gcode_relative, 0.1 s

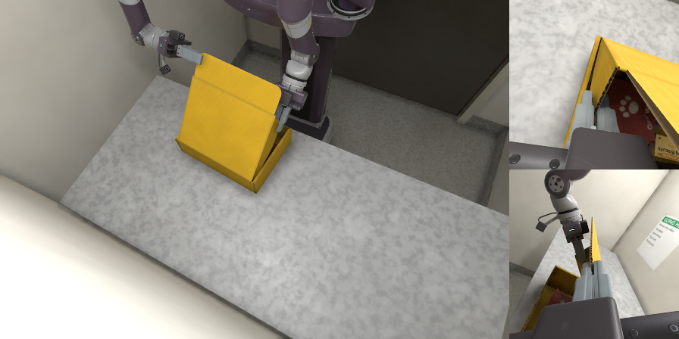R 360 -155 301, 11 99 1, 73 -8 67, 2. L 414 122 183, 70 -6 -71, 0 -100 9, 7. Base. Camera 884 362 1047, -33 -25 -91, -45 89 -8

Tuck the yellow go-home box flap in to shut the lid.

T1 G91 G1 X0.0 Y0.0 Z0.0 A0.0 B0.0 C0.0 S3.0
T2 G91 G1 X-0.4 Y-0.3 Z-0.2 A-0.1 B-0.1 C-0.2 S21.1
